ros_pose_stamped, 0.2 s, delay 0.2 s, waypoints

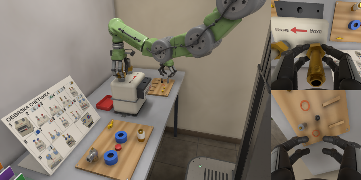R 456 -481 744, 0 0 -100, 94 -34 0, 33, tips 18 -25 130, 18 24 131, -18 24 130, -18 -24 131. L 613 -12 947, 1 1 -100, -3 100 1, 28, tips 19 21 145, 18 -23 145, -18 -21 145, -18 21 145. Base. Camera 146 891 1370, 35 -81 -46, -93 -36 -7
right_pose: {position: {x: 0.4559, y: -0.4813, z: 0.7445}, orientation: {x: 0.819, y: 0.574, z: -0.002, w: 0.001}}
right_gripper: {position: 0.0330}
right_thumb: {thumb_x: 0.0184, thumb_y: -0.0246, thumb_z: 0.1304}
right_index: {index_x: 0.0184, index_y: 0.0244, index_z: 0.1307}
right_middle: {middle_x: -0.0184, middle_y: 0.0243, middle_z: 0.1302}
right_ring: {ring_x: -0.0184, ring_y: -0.0242, ring_z: 0.1306}
left_pose: {position: {x: 0.6126, y: -0.0121, z: 0.9466}, orientation: {x: -0.013, y: 1.000, z: 0.006, w: 0.003}}
left_gripper: {position: 0.0280}
left_thumb: {thumb_x: 0.0190, thumb_y: 0.0210, thumb_z: 0.1447}
left_index: {index_x: 0.0184, index_y: -0.0230, index_z: 0.1453}
left_middle: {middle_x: -0.0184, middle_y: -0.0210, middle_z: 0.1452}
left_ring: {ring_x: -0.0184, ring_y: 0.0214, ring_z: 0.1448}
base: {forward: 0.0000, left: 0.0000, turn_left: 0.000}

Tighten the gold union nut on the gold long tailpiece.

right_pose: {position: {x: 0.4551, y: -0.4805, z: 0.7456}, orientation: {x: 0.817, y: 0.577, z: -0.003, w: 0.000}}
right_gripper: {position: 0.0326}
right_thumb: {thumb_x: 0.0184, thumb_y: -0.0247, thumb_z: 0.1304}
right_index: {index_x: 0.0184, index_y: 0.0241, index_z: 0.1303}
right_middle: {middle_x: -0.0184, middle_y: 0.0245, middle_z: 0.1303}
right_ring: {ring_x: -0.0184, ring_y: -0.0243, ring_z: 0.1303}
left_pose: {position: {x: 0.6111, y: -0.0115, z: 0.9485}, orientation: {x: 0.408, y: 0.913, z: 0.004, w: 0.004}}
left_gripper: {position: 0.0138}
left_thumb: {thumb_x: 0.0187, thumb_y: 0.0036, thumb_z: 0.1379}
left_index: {index_x: 0.0184, index_y: 0.0064, index_z: 0.1328}
left_middle: {middle_x: -0.0184, middle_y: 0.0065, middle_z: 0.1327}
left_ring: {ring_x: -0.0184, ring_y: -0.0058, ring_z: 0.1325}
base: {forward: 0.0002, left: 0.0000, turn_left: 0.000}
